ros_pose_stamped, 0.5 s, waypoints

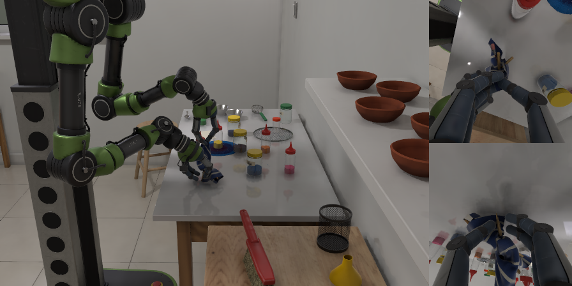R 351 75 36, 25 36 -90, -96 23 -17, 16, tips 0 -17 145, 12 16 147, -12 16 146. L 362 158 132, 1 -11 -99, 89 45 -4, 0, tips 0 4 142, 12 -3 144, -12 -6 145. Base. Camera 507 -1347 728, -7 93 -37, 100 7 -1
right_pose: {position: {x: 0.3506, y: 0.0747, z: 0.0362}, orientation: {x: -0.619, y: 0.753, z: 0.062, w: 0.217}}
right_gripper: {position: 0.0162}
right_thumb: {thumb_x: 0.0000, thumb_y: -0.0171, thumb_z: 0.1454}
right_index: {index_x: 0.0115, index_y: 0.0163, index_z: 0.1466}
right_middle: {middle_x: -0.0115, middle_y: 0.0162, middle_z: 0.1463}
left_pose: {position: {x: 0.3619, y: 0.1577, z: 0.1324}, orientation: {x: 0.524, y: 0.850, z: -0.043, w: 0.034}}
left_gripper: {position: 0.0000}
left_thumb: {thumb_x: 0.0000, thumb_y: 0.0040, thumb_z: 0.1422}
left_index: {index_x: 0.0115, index_y: -0.0031, index_z: 0.1439}
left_middle: {middle_x: -0.0115, middle_y: -0.0059, middle_z: 0.1453}
base: {forward: 0.0000, left: 0.0000, turn_left: 0.000}

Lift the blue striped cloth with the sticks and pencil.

right_pose: {position: {x: 0.3502, y: 0.0753, z: 0.0364}, orientation: {x: -0.606, y: 0.754, z: 0.018, w: 0.251}}
right_gripper: {position: 0.0159}
right_thumb: {thumb_x: 0.0000, thumb_y: -0.0169, thumb_z: 0.1453}
right_index: {index_x: 0.0115, index_y: 0.0164, index_z: 0.1465}
right_middle: {middle_x: -0.0115, middle_y: 0.0162, middle_z: 0.1465}
left_pose: {position: {x: 0.3620, y: 0.1569, z: 0.1323}, orientation: {x: 0.524, y: 0.850, z: -0.043, w: 0.034}}
left_thumb: {thumb_x: 0.0000, thumb_y: -0.0012, thumb_z: 0.1399}
left_index: {index_x: 0.0115, index_y: 0.0002, index_z: 0.1426}
left_middle: {middle_x: -0.0115, middle_y: 0.0011, middle_z: 0.1423}
base: {forward: 0.0000, left: -0.0001, turn_left: 0.000}
